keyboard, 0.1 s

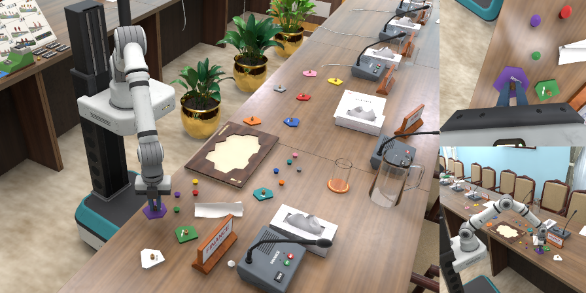R -183 1032 1052, 1 100 0, 100 -1 2, 12. Base. Camera 1105, 2 59 81, 100 -3 0

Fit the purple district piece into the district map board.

> d15 r5 w19 q6 x11
